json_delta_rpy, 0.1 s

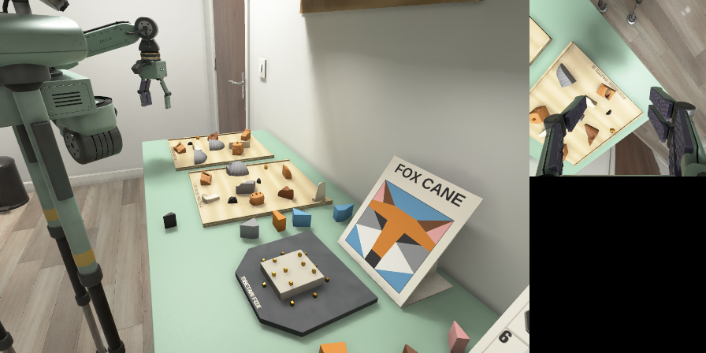R 501 169 1059, -1 0 -100, -39 92 0, 84. Base. Camera 11 -869 1311, 64 62 -45, 71 -71 2

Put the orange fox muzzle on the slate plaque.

{"arm": {"position": {"x": 8.5, "y": -8.2, "z": -1.5}, "rotation": {"roll": 0.0, "pitch": -0.1, "yaw": 7.6}, "grip": 0.41}}
